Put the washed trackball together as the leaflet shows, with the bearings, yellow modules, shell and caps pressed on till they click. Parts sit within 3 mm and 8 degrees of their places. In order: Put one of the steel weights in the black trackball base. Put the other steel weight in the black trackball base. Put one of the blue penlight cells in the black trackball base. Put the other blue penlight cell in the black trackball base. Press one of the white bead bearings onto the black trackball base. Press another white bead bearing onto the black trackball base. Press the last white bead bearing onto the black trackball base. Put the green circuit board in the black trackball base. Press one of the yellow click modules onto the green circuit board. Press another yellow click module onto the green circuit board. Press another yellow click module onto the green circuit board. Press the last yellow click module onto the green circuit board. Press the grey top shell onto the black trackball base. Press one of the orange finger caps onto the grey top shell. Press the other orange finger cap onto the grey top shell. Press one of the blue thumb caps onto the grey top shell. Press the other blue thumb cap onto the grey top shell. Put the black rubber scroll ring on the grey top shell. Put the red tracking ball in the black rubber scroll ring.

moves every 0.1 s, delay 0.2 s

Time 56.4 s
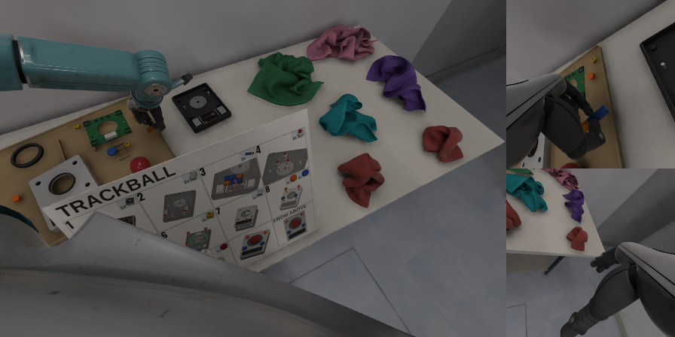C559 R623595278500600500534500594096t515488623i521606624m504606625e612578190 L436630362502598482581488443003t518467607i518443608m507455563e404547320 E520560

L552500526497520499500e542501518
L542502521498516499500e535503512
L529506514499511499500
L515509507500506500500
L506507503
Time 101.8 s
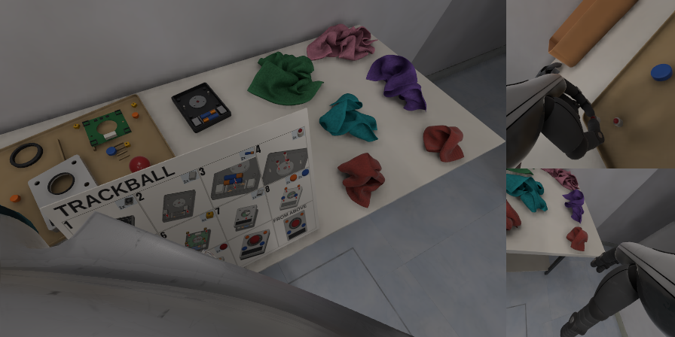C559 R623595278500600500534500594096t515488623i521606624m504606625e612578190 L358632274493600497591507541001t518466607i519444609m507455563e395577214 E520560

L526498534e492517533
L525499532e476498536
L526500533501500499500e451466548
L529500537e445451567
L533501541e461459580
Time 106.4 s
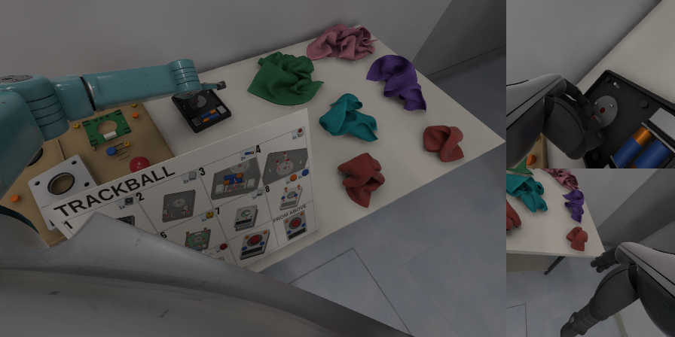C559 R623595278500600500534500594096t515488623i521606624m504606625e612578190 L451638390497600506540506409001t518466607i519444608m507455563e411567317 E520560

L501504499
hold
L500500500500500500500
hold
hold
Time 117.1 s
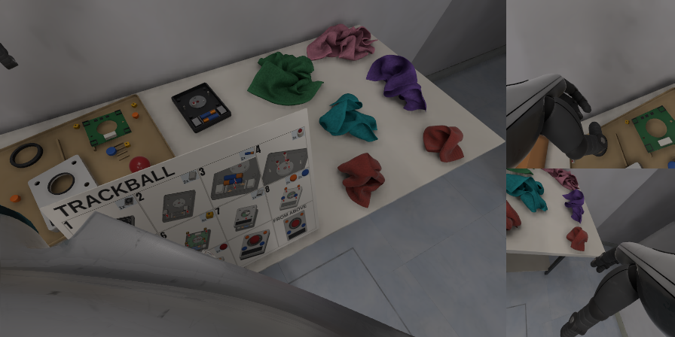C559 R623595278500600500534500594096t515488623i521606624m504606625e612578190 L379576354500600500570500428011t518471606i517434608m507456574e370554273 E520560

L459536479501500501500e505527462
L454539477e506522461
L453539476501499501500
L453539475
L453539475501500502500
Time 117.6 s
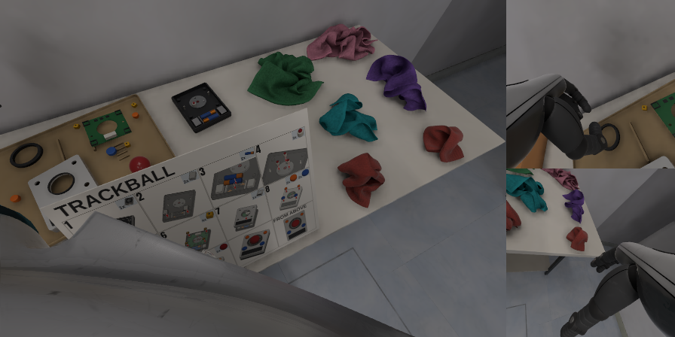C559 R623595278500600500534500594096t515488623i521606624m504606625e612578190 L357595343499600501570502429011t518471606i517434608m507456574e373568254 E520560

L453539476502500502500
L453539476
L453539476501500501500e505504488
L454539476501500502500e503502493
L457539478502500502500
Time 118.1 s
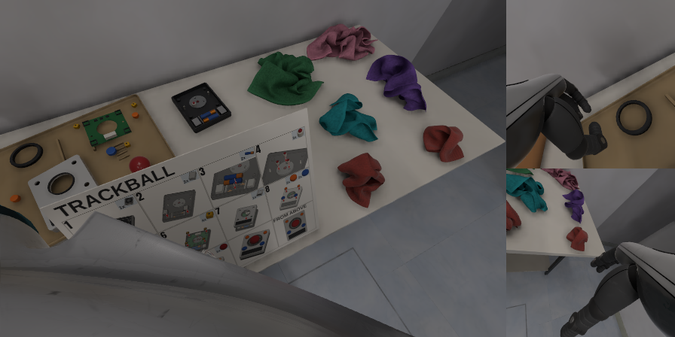C559 R623595278500600500534500594096t515488623i521606624m504606625e612578190 L332616330497600503570504429011t518471606i517434608m507456574e378574243 E520560

L462538481
L471533486
L482527492
L491518497
L497510499
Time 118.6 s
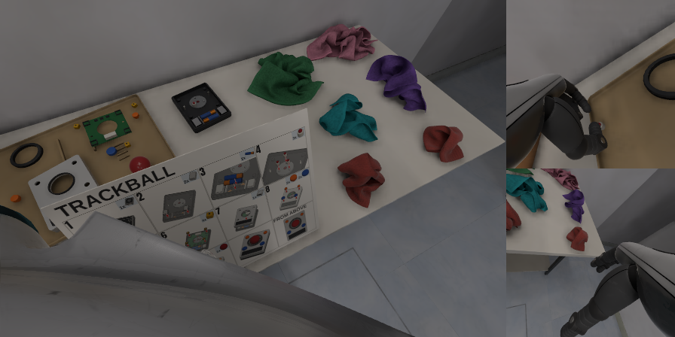C559 R623595278500600500534500594096t515488623i521606624m504606625e612578190 L314634320496600505570506429011t518471606i517434608m507456574e378575246 E520560

hold
L500501500500500501500
hold
hold
L500504501
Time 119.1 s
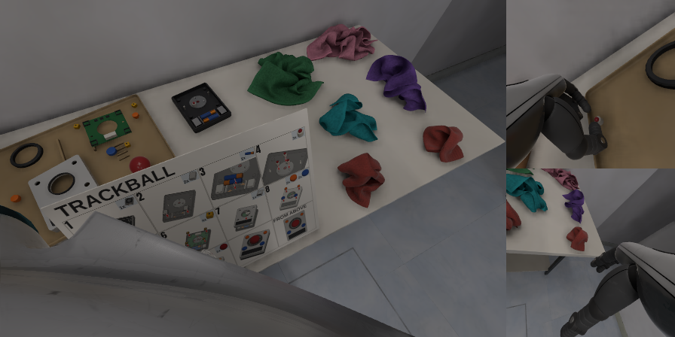C559 R623595278500600500534500594096t515488623i521606624m504606625e612578190 L313637320495600505570507429011t518471606i517434608m507456574e379576247 E520560

L499508502
L499508502
L500505501
hold
hold
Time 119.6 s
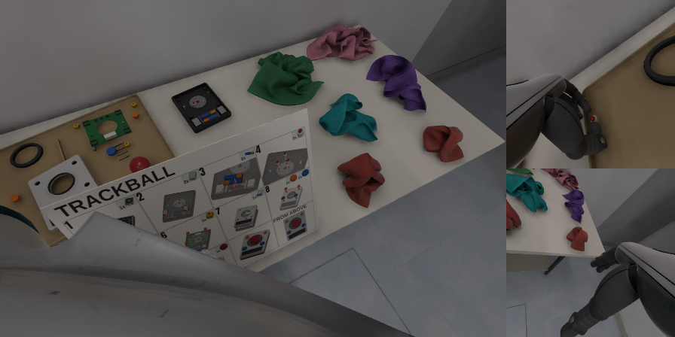C559 R623595278500600500534500594096t515488623i521606624m504606625e612578190 L313640321495600505570507429011t518471606i517434608m507456574e379577249 E520560

Lt500498500i501503500
Lt500496500i501505500
hold
Lt500497500i500505500
Li500505500
Lt500498500i501505500
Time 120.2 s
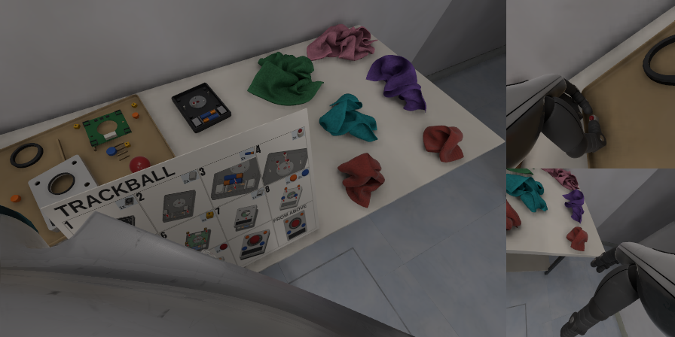C559 R623595278500600500534500594096t515488623i521606624m504606625e612578190 L313640321495600505570507429005t518468606i518440608m507456574e379577249 E520560

Lt500498500i501505500
Lt500497500i501505500
Lt500500499i500502499
Lt500497498i500503497m500500498
Lm500500497
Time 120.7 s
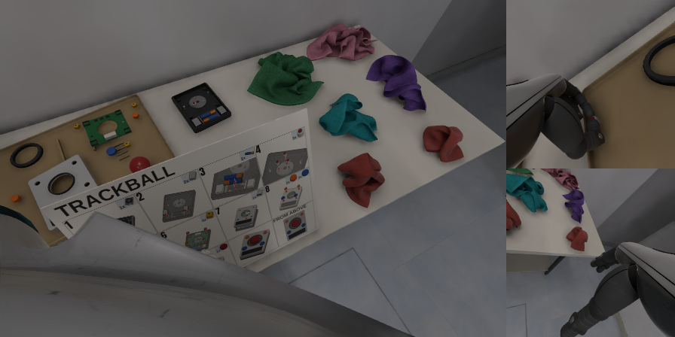C559 R623595278500600500534500594096t515488623i521606624m504606625e612578190 L313640321495600505570507429001t518467607i519444609m507456574e379577249 E520560

L500501500t501495499i501505498m500500497
Lt500495498m500500497
Lt500496498m500500497
Lt500495498i501506497m500500497
L500500500t500494497i501507496m500500497
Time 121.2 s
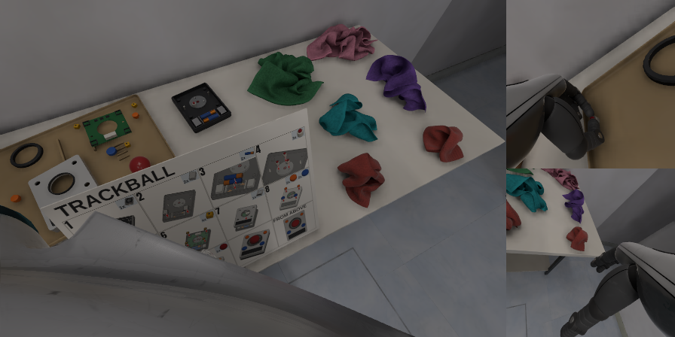C559 R623595278500600500534500594096t515488623i521606624m504606625e612578190 L313640321495600505570507429001t518466606i519444608m507456569e379577249 E520560

L500495500t500493497i501508496m500500497
L500487500i501507496m500500497
L499476500t500496498i501505497m500500497
L499467500m500499498
L500460500
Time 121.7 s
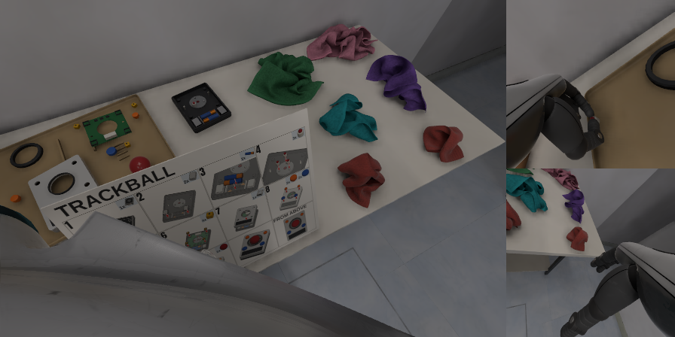C559 R623595278500600500534500594096t515488623i521606624m504606625e612578190 L313635321495600505570507429001t518466607i518444609m507456565e378575247 E520560

L500456500
L500458500t501495498
L500464501t501494497i501506496
L500473501t501495497i501505497m500500499
L499482500
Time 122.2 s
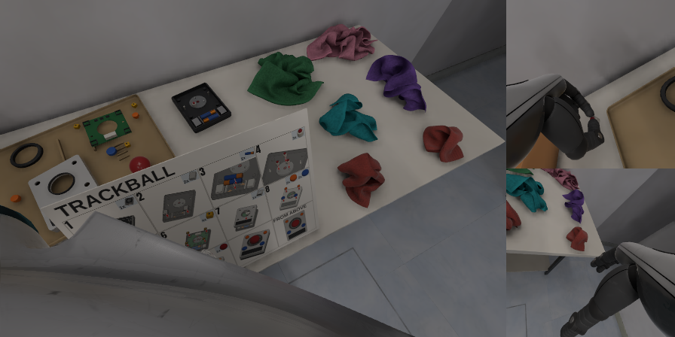C559 R623595278500600500534500594096t515488623i521606624m504606625e612578190 L313613321495600505570507429001t518466607i519444608m507455564e375568243 E520560

L500491500
L500497500
Lm500500501
hold
L500500500
L501501501
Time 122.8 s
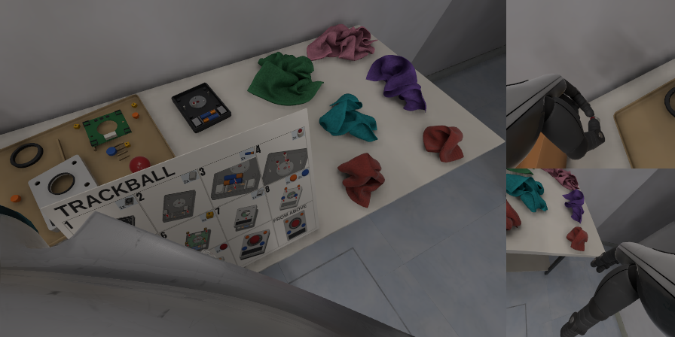C559 R623595278500600500534500594096t515488623i521606624m504606625e612578190 L313608321495600505570507429001t518466607i519444608m507455564e374567243 E520560

L504502505
L509505510500501499500
L514507515500502499500
L519510519500503500500
L523511524500503500500
L529512529500504500500
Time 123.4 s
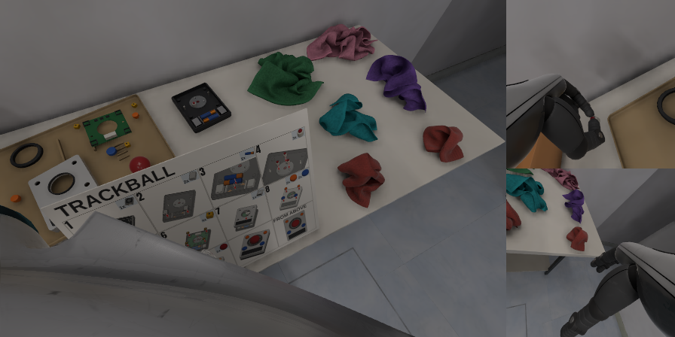C559 R623595278500600500534500594096t515488623i521606624m504606625e612578190 L317611326496600505568507427001t518466607i519444608m507455564e375568245 E520560

L534512533500505500500
L539512536500505500500t499495497
L544510539500506499500t499494497i501506497
L549508540500507499500i501507496m500500499
L552506540500507499500t500492496
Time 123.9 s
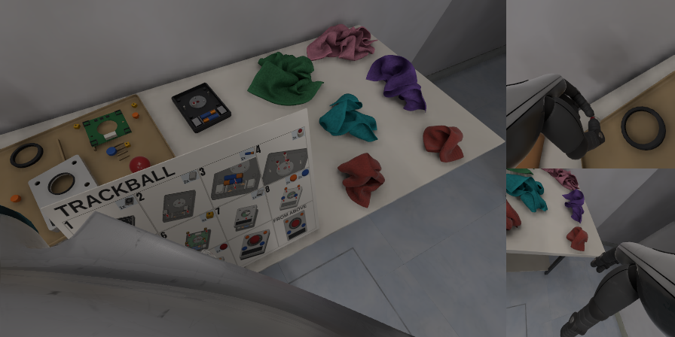C559 R623595278500600500534500594096t515488623i521606624m504606625e612578190 L335617343496600505562506422001t518466607i519444608m507455564e376572254 E520560

L554504539500507500500i502509495
L556502537500507500500t501491495i502509494
L557500535500507499500
L557498531500506499500e504497530
L556496527500506499500e504495530
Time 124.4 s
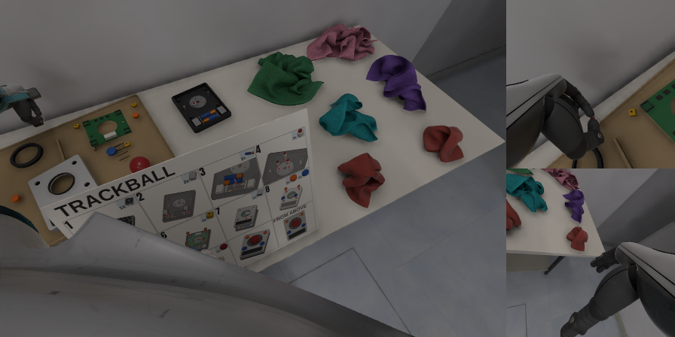C559 R623595278500600500534500594096t515488623i521606624m504606625e612578190 L364620363497600505552506415001t518466607i519444609m507455563e378573269 E520560

L555496524500506499500e507497529
L554496521500505499500e509498529
L554495517499504499500e511499528
L553494514499504499500e513499527
L552493512e514498526
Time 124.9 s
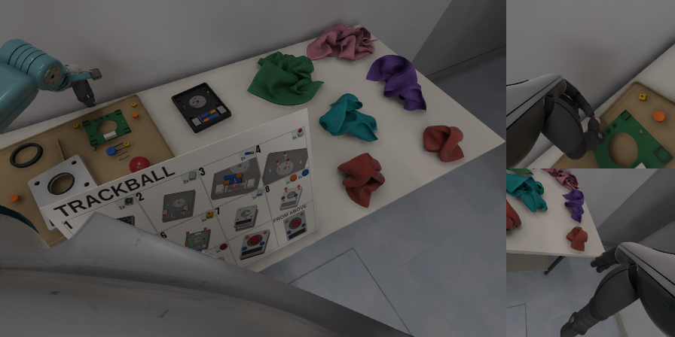C559 R623595278500600500534500594096t515488623i521606624m504606625e612577190 L394618376498600504543505410001t518466607i519444608m507455563e382571284 E520560

L550492509500502499500e514497526
L548490506e514495526
L544489504499500500500e512491525
L537489501499498500500e510486524
L528490499499497499500e507482520
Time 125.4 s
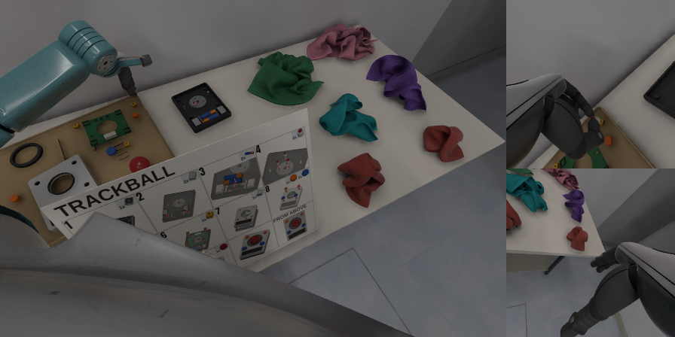C559 R623595278500600500534500594096t515488623i521606624m504606625e612578190 L421613381499600504540504408001t518466607i519444608m507455563e389569299 E520560

L519490497499496499500e503480516
L511491496499494499500e501478513
L504492496499493499500e499478510
L498492496499492499500t500493497i501507496e497478507
L494493496499492500500t500496498i501505498e496479505
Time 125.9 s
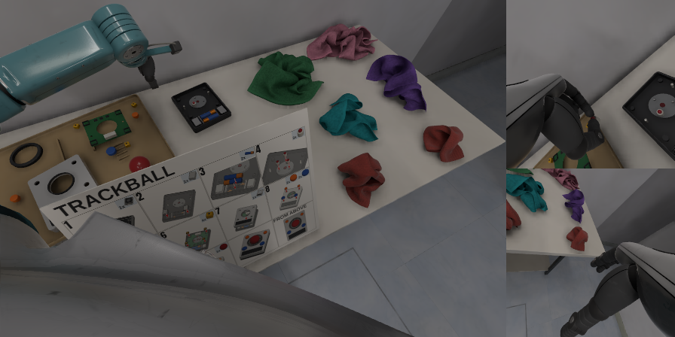C559 R623595278500600500534500594096t515488623i521606624m504606625e612578190 L433608380499600502547502412001t518466607i519444608m507455563e391559307 E520560

L491493496500492500500e496481503
L489494496500492500500i501505497e495482501
L488496495499493499500m500500501e495483500
L488496496499493499500e495485499
L489496497499494500500e496487499
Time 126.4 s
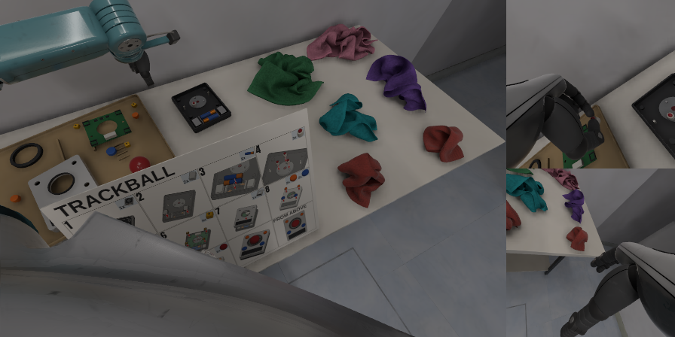C559 R623595278500600500534500594096t515488623i521606624m504606625e612578190 L428605378499600501560501420001t518466607i519444609m507455563e389548308 E520560

L490496497499495500500e497491499
L491497497499495500500e497493498
L493498498500496500500e498494499
L495499499500497500500
L497500499
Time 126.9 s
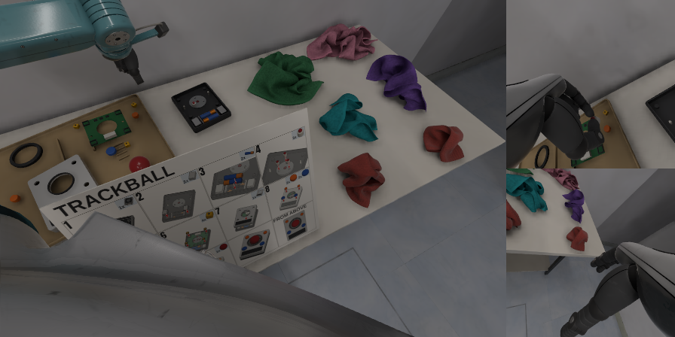C559 R623595278500600500534500594096t515488623i521606624m504606625e612578190 L423603376500600500568500427001t518466607i519444609m507455564e387543308 E520560

hold
hold
hold
L503501501
L507503503
L518511509501500501500
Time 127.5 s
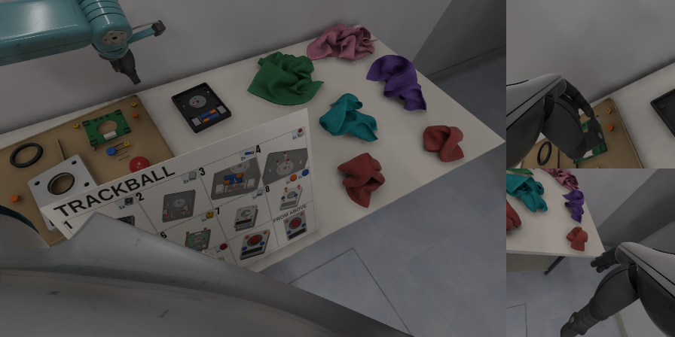C559 R623595278500600500534500594096t515488623i521606624m504606625e612578190 L422603376500600500569500428001t518466607i519444609m507455564e387543308 E520560

L531520516502500502500
L544530522502500502500
L553537526502500502500t500495497e553522531
L554540527503500502500t500494497i501506497e560523528
L550539525503500503500t500493496i501507496m500500499e561523520
